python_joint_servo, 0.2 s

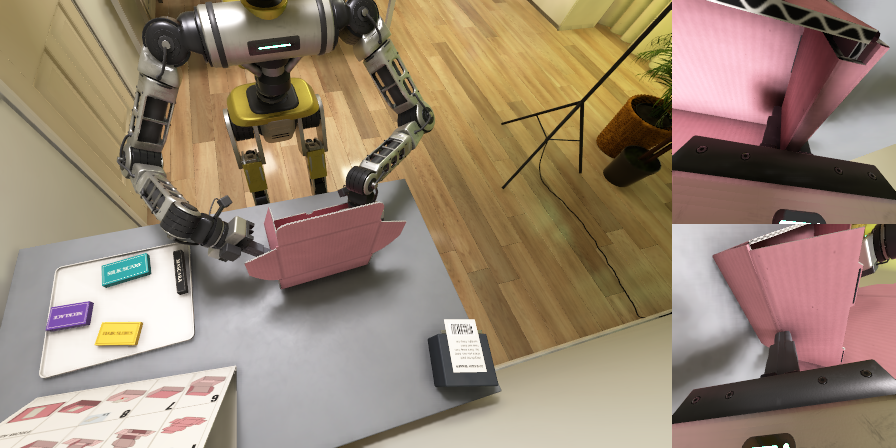R joints 25 34 -22 101 73 -75 34, 481 -134 108, 26 68 -69, 1 71 71, 0. L joints 43 31 -62 100 33 -82 58, 489 125 24, 39 -1 -92, 0 100 -1, 9. Torso joints 393. Base. Camera 799 -104 801, -44 20 -87, 31 95 6
right.servo_j([0.435, 0.594, -0.379, 1.760, 1.276, -1.305, 0.588])
right.gripper.move(0.000)
left.servo_j([0.756, 0.542, -1.087, 1.746, 0.570, -1.439, 1.008])
left.gripper.move(0.009)
torso.move(0.393)
base.move(0.000, 0.000, 0.000)

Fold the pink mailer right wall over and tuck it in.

right.servo_j([0.441, 0.590, -0.383, 1.741, 1.287, -1.308, 0.571])
left.servo_j([0.759, 0.535, -1.093, 1.745, 0.564, -1.447, 1.008])
left.gripper.move(0.007)
